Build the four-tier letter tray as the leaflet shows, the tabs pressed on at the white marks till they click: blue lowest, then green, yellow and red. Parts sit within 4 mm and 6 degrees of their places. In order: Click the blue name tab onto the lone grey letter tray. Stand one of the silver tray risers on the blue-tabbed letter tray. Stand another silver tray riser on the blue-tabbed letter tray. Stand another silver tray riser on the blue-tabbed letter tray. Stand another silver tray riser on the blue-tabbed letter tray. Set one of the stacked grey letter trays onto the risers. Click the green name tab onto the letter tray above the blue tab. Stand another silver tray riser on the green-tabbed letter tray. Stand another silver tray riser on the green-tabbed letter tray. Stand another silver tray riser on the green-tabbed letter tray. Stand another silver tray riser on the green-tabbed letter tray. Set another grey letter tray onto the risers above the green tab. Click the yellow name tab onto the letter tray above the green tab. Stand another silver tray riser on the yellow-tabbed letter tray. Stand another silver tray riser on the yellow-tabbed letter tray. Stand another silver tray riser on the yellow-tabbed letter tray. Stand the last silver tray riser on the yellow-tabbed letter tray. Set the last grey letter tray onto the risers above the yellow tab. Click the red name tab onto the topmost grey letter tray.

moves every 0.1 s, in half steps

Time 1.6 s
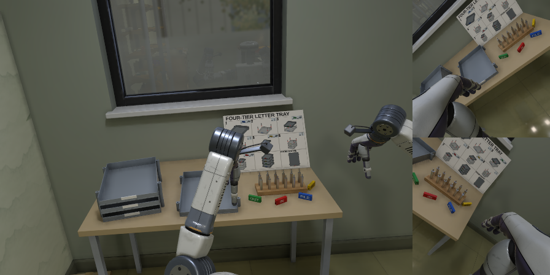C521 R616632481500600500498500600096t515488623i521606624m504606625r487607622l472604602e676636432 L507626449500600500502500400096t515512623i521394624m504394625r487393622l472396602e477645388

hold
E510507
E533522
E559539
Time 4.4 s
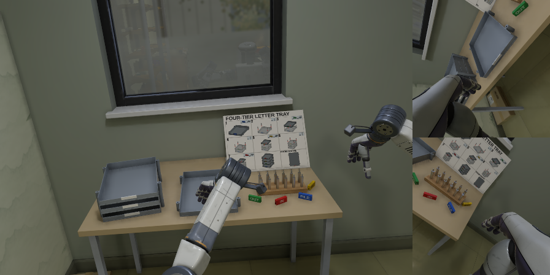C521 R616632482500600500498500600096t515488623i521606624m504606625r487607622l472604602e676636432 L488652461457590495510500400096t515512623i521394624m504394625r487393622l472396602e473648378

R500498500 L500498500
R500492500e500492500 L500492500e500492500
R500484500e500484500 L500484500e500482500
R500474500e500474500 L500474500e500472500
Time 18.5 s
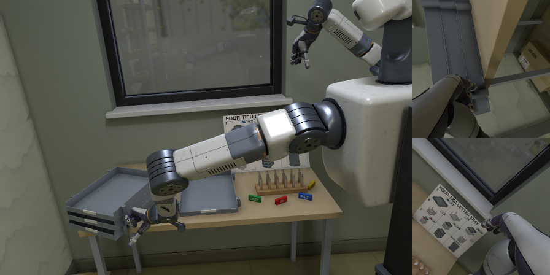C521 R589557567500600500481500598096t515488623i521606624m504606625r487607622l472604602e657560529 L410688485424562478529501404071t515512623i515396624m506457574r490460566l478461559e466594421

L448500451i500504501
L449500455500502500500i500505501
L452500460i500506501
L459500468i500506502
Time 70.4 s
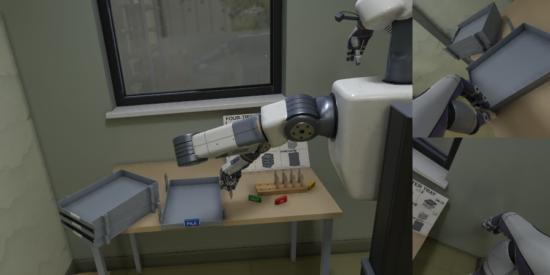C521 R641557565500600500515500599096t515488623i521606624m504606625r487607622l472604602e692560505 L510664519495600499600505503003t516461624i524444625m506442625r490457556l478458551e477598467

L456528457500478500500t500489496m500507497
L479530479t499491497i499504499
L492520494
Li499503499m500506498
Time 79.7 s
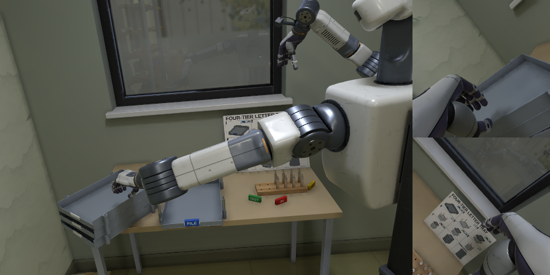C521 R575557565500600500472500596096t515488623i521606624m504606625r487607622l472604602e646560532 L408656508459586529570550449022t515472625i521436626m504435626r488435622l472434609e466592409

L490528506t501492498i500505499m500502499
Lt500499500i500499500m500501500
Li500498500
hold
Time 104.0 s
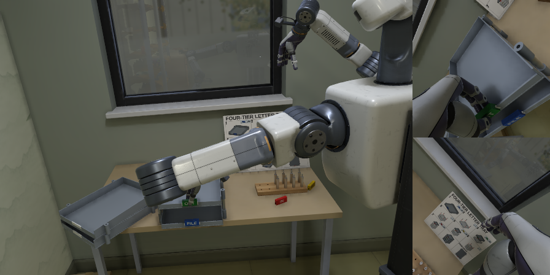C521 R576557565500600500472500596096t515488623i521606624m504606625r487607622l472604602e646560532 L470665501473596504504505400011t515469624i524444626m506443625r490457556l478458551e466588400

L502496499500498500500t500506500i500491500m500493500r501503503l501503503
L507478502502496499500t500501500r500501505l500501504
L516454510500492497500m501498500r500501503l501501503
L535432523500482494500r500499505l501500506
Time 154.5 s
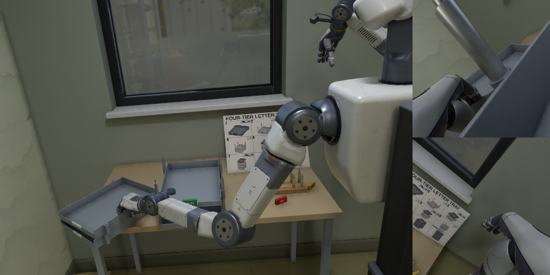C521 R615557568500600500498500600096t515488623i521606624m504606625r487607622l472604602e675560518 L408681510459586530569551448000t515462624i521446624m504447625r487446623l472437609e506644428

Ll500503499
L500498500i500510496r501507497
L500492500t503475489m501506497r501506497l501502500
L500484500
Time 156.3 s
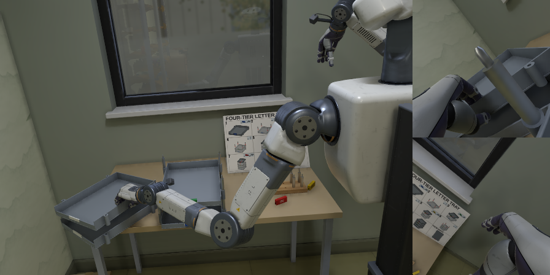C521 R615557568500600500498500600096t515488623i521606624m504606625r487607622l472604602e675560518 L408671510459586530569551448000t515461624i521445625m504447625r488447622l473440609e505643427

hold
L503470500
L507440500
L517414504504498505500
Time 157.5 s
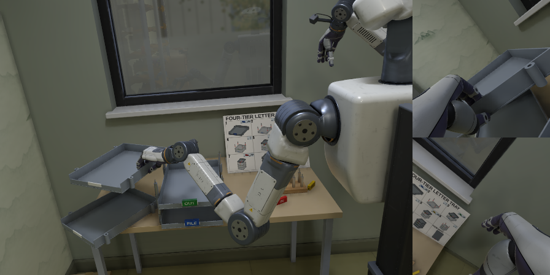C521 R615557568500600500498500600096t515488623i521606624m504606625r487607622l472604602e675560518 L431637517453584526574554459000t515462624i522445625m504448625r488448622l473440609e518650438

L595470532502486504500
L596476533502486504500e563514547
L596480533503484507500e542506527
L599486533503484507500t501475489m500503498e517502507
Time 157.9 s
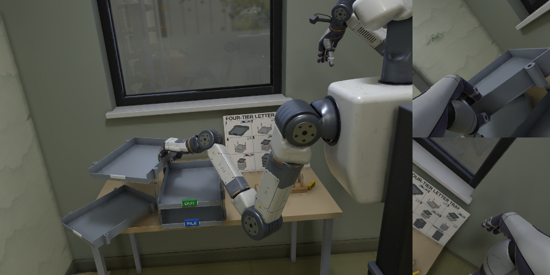C521 R615557569500600500498500600096t515488623i521606624m504606625r487607622l472604602e675560518 L452632524449583521577556469000t515462624i522445625m504448625r488448622l473440609e529653446

L599488533503486507500e504498505
L599490533501486506500e503496517
L598490535501484506500e499494526
L596490533501484506500e509494536
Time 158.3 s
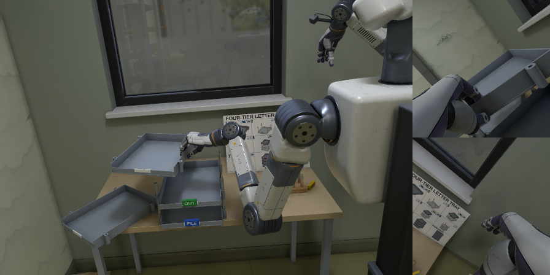C521 R615557568500600500498500600096t515488623i521606624m504606625r487607622l472604602e675560518 L471630530445582516579557478001t515462624i522445625m504447625r488447622l473439609e529652449

L598490535501486506500e507492542
L599492533501486506500e521492547
L597498532501484506500e537492548
L593516531501486506500e554496541
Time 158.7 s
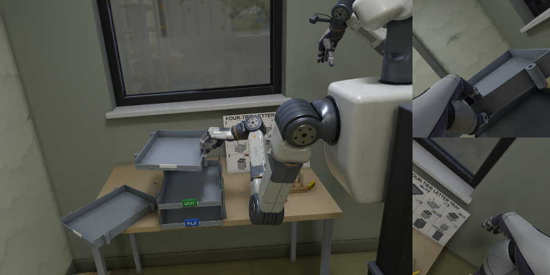C521 R615557568500600500498500600096t515488623i521606624m504606625r487607622l472604602e675560518 L488629536442581511580559486000t515461624i522445625m504447625r488447622l473439609e534651457

L584532530501488506500e552498527
L558544519501492506500
L530544509
L509530501500498503500
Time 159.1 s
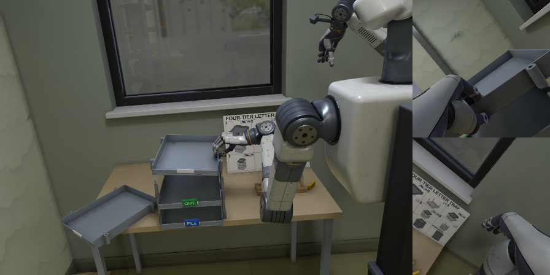C521 R615557569500600500498500600096t515488623i521606624m504606625r487607622l472604602e675560518 L500638540440580508579560491001t515462624i522445625m504447625r488448622l473440609e542651460

L503510500499500502500
hold
hold
hold
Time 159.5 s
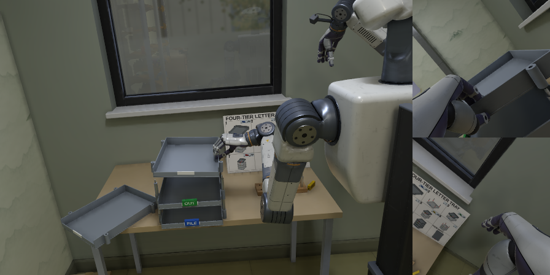C521 R615557568500600500498500600096t515488623i521606624m504606625r487607622l472604602e675560518 L500638540441580507580560491001t515462624i522445625m504447625r488447622l473439609e542652459

L500502500501498506500
L500504500502496504500
L502506501504496505500
L502504501504496505500
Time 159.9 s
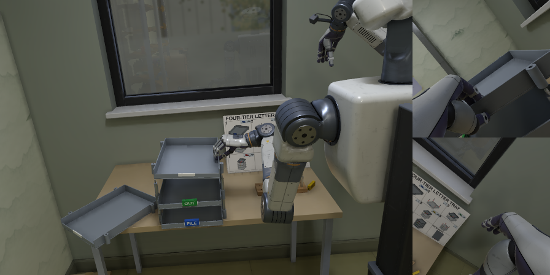C521 R615557568500600500498500600096t515488623i521606624m504606625r487607622l472604602e675560518 L500640540440580507579560494001t515462624i522445625m504447625r488447622l473439609e543652459

L502502501
L500500500500498503500t502475490r501506497
L500498500
hold
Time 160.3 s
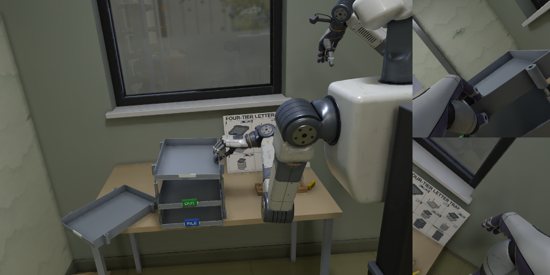C521 R615557568500600500498500600096t515488623i521606624m504606625r487607622l472604602e675560518 L500640541440580507580560495001t515462624i522445625m504447625r488448622l473439609e543652460

hold
L501498498
L501500498
L501504498502500504500
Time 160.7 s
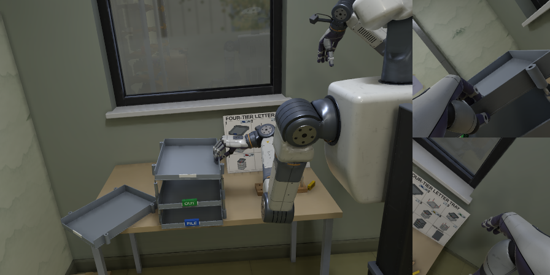C521 R615557568500600500498500600096t515488623i521606624m504606625r487607622l472604602e675560518 L500641540440580507580560495001t515462625i522445625m504447625r488448622l473440609e543652460

L501504498
L501506498
L501508498499500504500
L501510498
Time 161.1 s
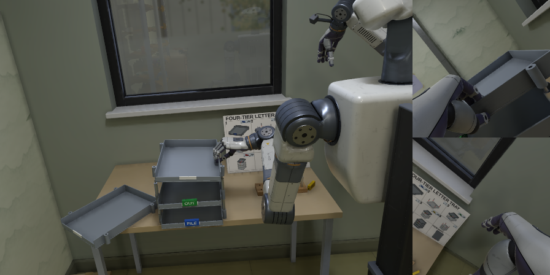C521 R615557568500600500498500600096t515488623i521606624m504606625r487607622l472604602e675560518 L500643540440579507579561495001t515462625i522445625m504447625r488448622l473440609e543652459

L500510500
L500508500
L501510498
L503506500
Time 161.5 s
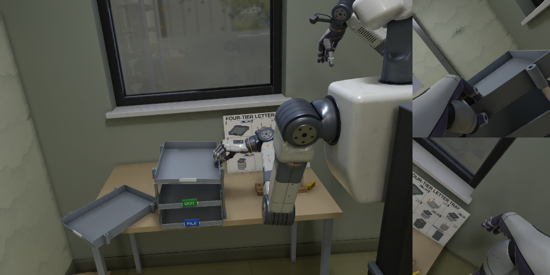C521 R615557568500600500498500600096t515488623i521606624m504606625r487607622l472604602e675560518 L500645540440579507579561495001t515462625i522445625m504447625r488448622l473440609e543652458

L503502500501500506500
hold
hold
hold
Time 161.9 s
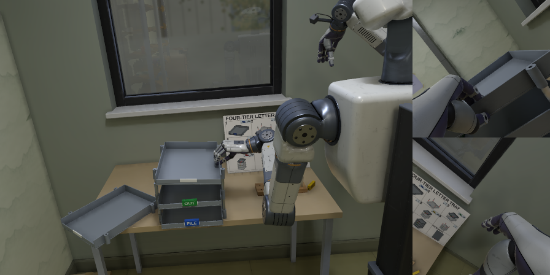C521 R615557568500600500498500600096t515488623i521606624m504606625r487607622l472604602e675560518 L500645540439579508579562495001t515462625i522445625m504447625r488448622l473440609e543652457

L498498499500502503500
hold
Lt503475489m501502499
L500498500499500502500
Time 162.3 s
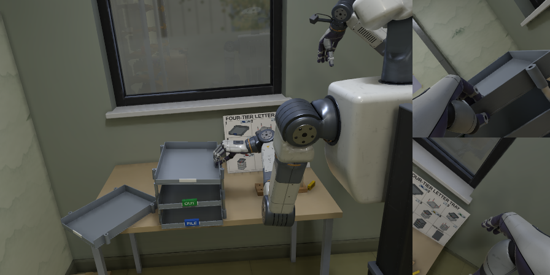C521 R615557568500600500498500600096t515488623i521606624m504606625r487607622l472604602e675560518 L500645540439579508579561495001t515462624i522445625m504447625r488448622l473440609e543652457

L500498500500500500500
L500498500500500497500
L498498499499500494500
L498498499500500493500
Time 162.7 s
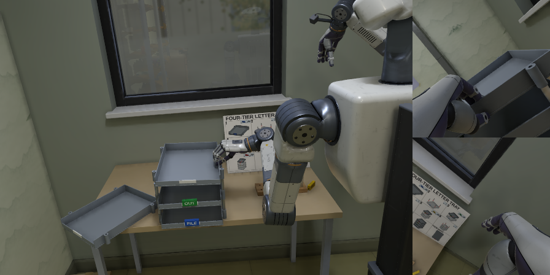C521 R615557568500600500498500600096t515488623i521606624m504606625r487607622l472604602e675560518 L500645540443582508582557494001t515461624i522445625m505447625r488448622l473440609e544652458

hold
hold
hold
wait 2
L500500500
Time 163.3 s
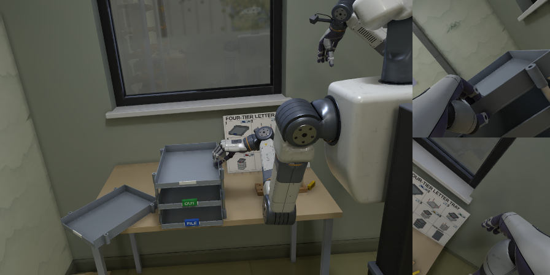C521 R615557568500600500498500600096t515488623i521606624m504606625r487607622l472604602e675560518 L500646540445583508583555494001t515461624i522444625m505447625r488448622l473440609e544652458

hold
hold
L501500498
L500502500500500500500t503478491
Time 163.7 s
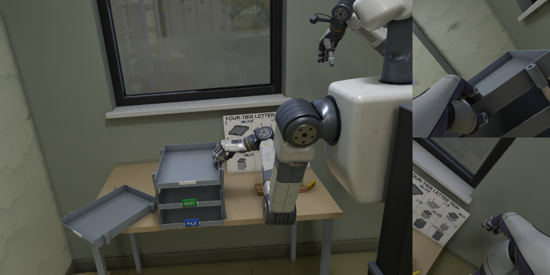C521 R615557568500600500498500600096t515488623i521606624m504606625r487607622l472604602e675560518 L500646540445583508583556494001t515461624i522444625m505447625r488448622l473440609e544652458

Lt501490497i499506498m500501500r500502499
L500502500499502502500t500501500i500499500m500499500r500499500
Lt500503500i500498500m500497500r500497500l500497500
L500502500500500503500t500505500i500496500m500495500r500496500
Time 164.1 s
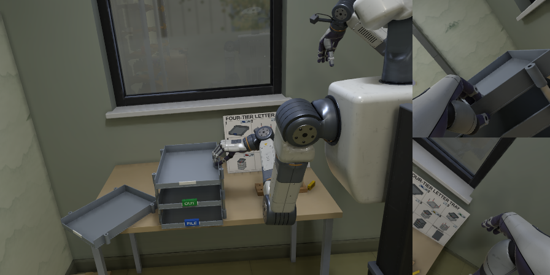C521 R615557568500600500498500600096t515488623i521606624m504606625r487607622l472604602e675560518 L500646540446584508583555493003t515462625i522442625m505446625r488446622l473440609e544652458

Lt500508500i500493500m500492500r500494500l500493500
Lt500508500i500492500r500491500l500497500
Lt500504500i500498500
Lt500501500r500496500l499500500
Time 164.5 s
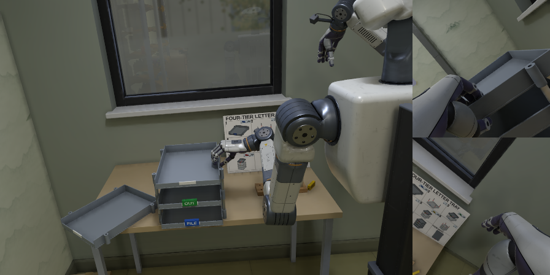C521 R615557568500600500498500600096t515488623i521606624m504606625r487607622l472604602e675560518 L500646540445583508583555494019t515471624i522435625m505438625r488438622l473434609e544652458

L501484498t500499500m499499500
L503460500
L525446506498504496500e505490528
L555450509494508491500e520490534
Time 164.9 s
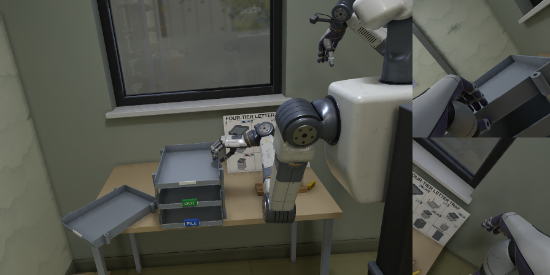C521 R615557568500600500498500600096t515488623i521606624m504606625r487607622l472604602e675560518 L501640541446584509583555493018t515470624i521437625m504437625r488436622l472434609e544651460

L580476512491512489500e538492526
L590508514489514488500e547496513
L593536517489514488500e534498504
L590550514489514485500e516500502
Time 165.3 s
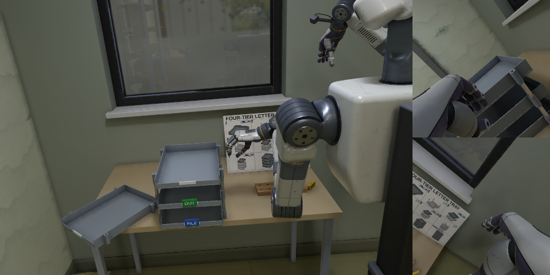C521 R615557568500600500498500600096t515488623i521606624m504606625r487607622l472604602e675560518 L516638543453588508586548483018t515470624i521437625m504437625r488436622l472434609e552650464

L586554514489514488500e506500502
L585556515489514488500e507498505
L585558515489514488500e507496507
L586560514488514486500e502494514
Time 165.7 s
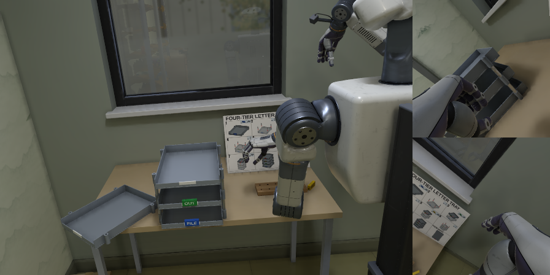C521 R615557568500600500498500600096t515488623i521606624m504606625r487607622l472604602e675560518 L537651546462592505588538470018t515470624i521437625m504437625r488436622l472434609e553650465

L578564514488512489500e498494513
L567570513490510490500e504496508
L543556508493506493500e506498502
L522530503e499500502
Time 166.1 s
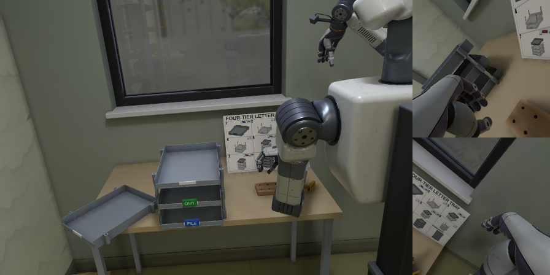C521 R615557568500600500498500600096t515488623i521606624m504606625r487607622l472604602e675560518 L550664549468595500588530462018t515470624i521437625m504437625r488436622l472434609e554649466

Le493498503
hold
L500498500500502500500
hold
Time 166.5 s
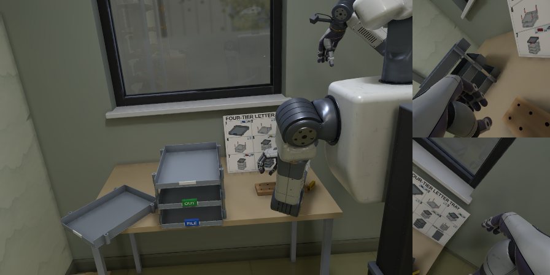C521 R615557568500600500498500600096t515488623i521606624m504606625r487607622l472604602e675560518 L551665549468595500588529461018t515470624i521437625m504437625r488436622l472434609e553649467

hold
Li500499500
Lt500506501i500491502m500496501r500502499
Lt499520502i501477503m501484503r501515489l502508497
Lt500531501i502469501m502472502r502525470l506522484
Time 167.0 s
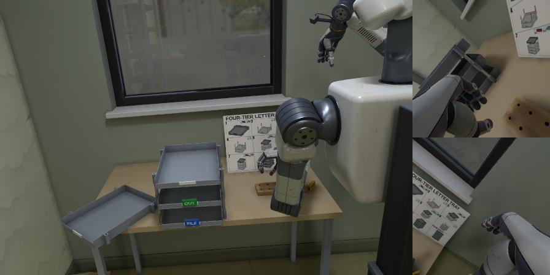C521 R615557568500600500498500600096t515488623i521606624m504606625r487607622l472604602e675560518 L551665549468595500587529461034t515477626i522426628m504431627r488441619l473436608e553649467

Lt501532498i502471498m502469500r502519457l507528465
Lt501524496i501481496m502475498r501506461l504517457
Lt500513497i500490497m501484497r500499477l501505472
Lr500500490
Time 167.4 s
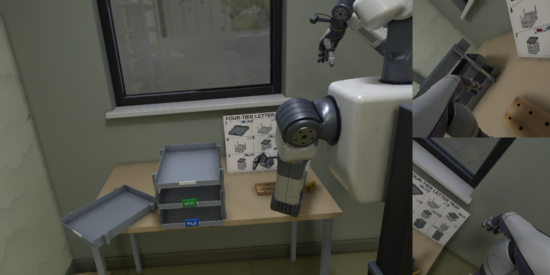C521 R615557568500600500498500600096t515488623i521606624m504606625r487607622l472604602e675560518 L551665549468595500587529461096t515509624i524397625m506399627r490460573l479463567e553649467

Lm500497499r500501496l501500498
Lr500500498l500500498
L502498501t500492501i500512501m500509500l500499497
L510488502498500499500t500488501i500516501m500513500
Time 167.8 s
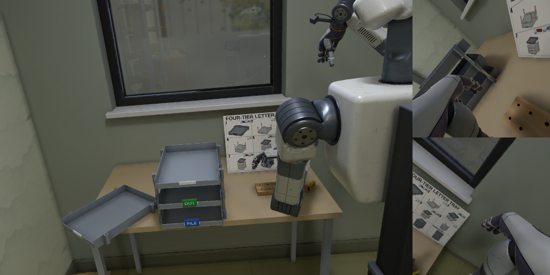C521 R615557568500600500498500600096t515488623i521606624m504606625r487607622l472604602e675560518 L551665549468595500587529461092t515508624i523402625m506399625r490460566l479462561e553649467

L528480505495504497500t500486501i500514500m500513500e508492520
L565476512490510493500t500487500i500512500m500512500e514480539
L595480518485514490500t500487500i500513500m500512500
L613484523482516487500t500487500i500513500m500512500
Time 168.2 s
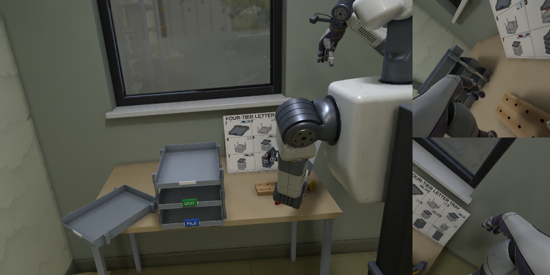C521 R615557568500600500498500600096t515488623i521606624m504606625r487607622l472604602e675560518 L563661551472596496586523455062t515493624i523417625m506414625r490460566l479461560e557646473

L610492521482516487500t500488500i500512500m500512500
L576496514489512492500t500490500i500512500m500512500
Lt500491500i500504500m500512500
Lt500491500i500505500m500505500
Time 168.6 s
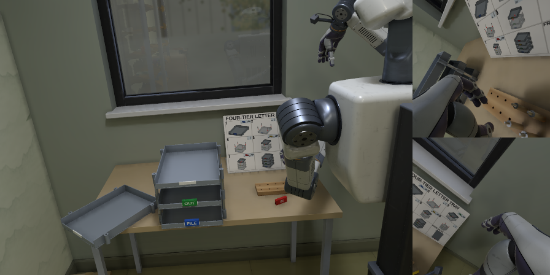C521 R615557568500600500498500600096t515488623i521606624m504606625r487607622l472604602e675560518 L578660553477597490583514446032t515478624i523431625m506431625r490460566l479461560e567641478

L497500500t500497500m500505500
Lt500496500
hold
Lt500498500
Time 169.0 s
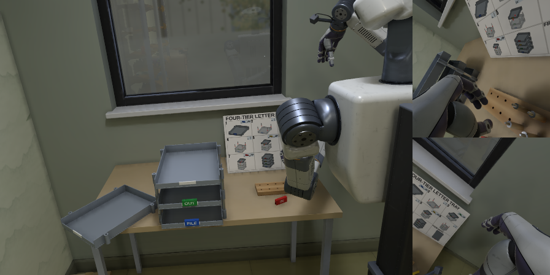C521 R615557568500600500498500600096t515488623i521606624m504606625r487607622l472604602e675560518 L578660554477597490583514446025t515474625i523434625m506434625r490460566l479461560e567641478

L496500499t500495499i500503500m500502500r500500499l500500499
Lt500499500i501500500m500501500r501500500
L496500499m501500500
Lm500499500
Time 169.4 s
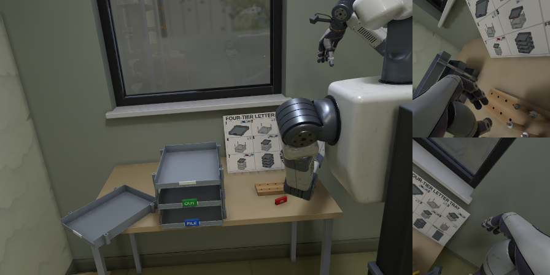C521 R615557568500600500498500600096t515488623i521606624m504606625r487607622l472604602e675560518 L577660553477597490583514446022t515472624i524435625m507435625r491460566l479461559e567641478

Lr499500500
Lr499500500
hold
B500500498
B500500488
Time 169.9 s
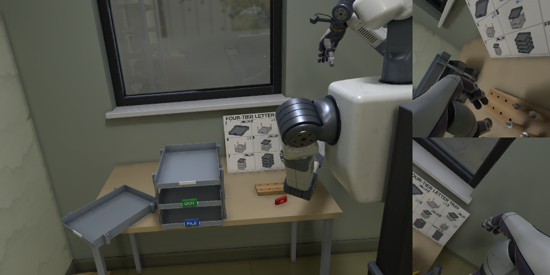C521 R615557568500600500498500600096t515488623i521606624m504606625r487607622l472604602e675560518 L578660554477597490583514446023t515472624i524434625m506434625r490460566l479461559e567641478

B500500472
L503498499 B500500455
B500500442
B500500434
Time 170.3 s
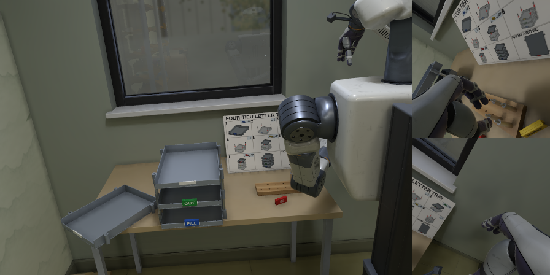C521 R637557566500600500512500599096t515488623i521606624m504606625r487607622l472604602e687560509 L598660556476597493574514435023t515472624i524434625m506434625r490460566l479461559e574641482

B500500432
B500500438
B500500447
B500500461
